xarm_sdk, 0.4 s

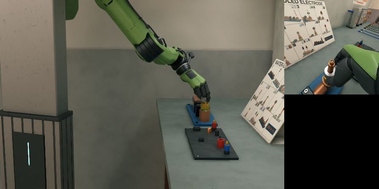R 329 -557 114, 31 -30 -90, -70 -71 -1, 17, tips 13 24 124, 15 69 125, 7 43 69, -10 40 61. Base. Camera -1621 -939 560, 92 31 -22, 32 -95 1
arm.set_servo_cartesian([329.4, -556.6, 113.6, -179.7, -25.3, -44.6])
arm.set_gripper_position(148)
arm.move_thumb(12.6, 24.3, 124.3)
arm.move_index(15.2, 68.7, 125.3)
arm.move_middle(6.5, 43.2, 68.9)
arm.move_ring(-10.0, 40.3, 60.6)
base.move(0.0, 0.0, 0.0)

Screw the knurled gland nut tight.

arm.set_servo_cartesian([331.5, -555.3, 113.3, -180.2, -26.1, -86.7])
arm.set_gripper_position(15)
arm.move_thumb(14.5, 29.4, 122.9)
arm.move_index(16.0, 63.9, 124.3)
arm.move_middle(6.5, 43.2, 65.9)
arm.move_ring(-9.9, 41.3, 59.0)
